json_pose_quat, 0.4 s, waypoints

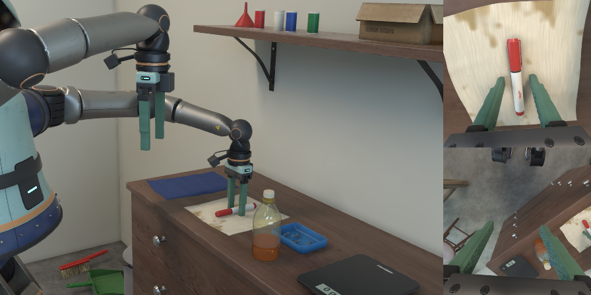R 410 14 312, 0 0 -100, 0 100 0, 80. L 530 402 14, 0 -1 -100, -71 71 -1, 42. Camera 727 -935 581, -17 95 -28, 98 19 3
{"right": {"position": [0.410, 0.014, 0.312], "rotation": [0.000, 0.000, 1.000, 0.000], "gripper": 0.080}, "left": {"position": [0.530, 0.402, 0.014], "rotation": [0.004, 0.382, -0.924, 0.006], "gripper": 0.042}}

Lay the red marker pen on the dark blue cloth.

{"left": {"position": [0.529, 0.403, 0.016]}}
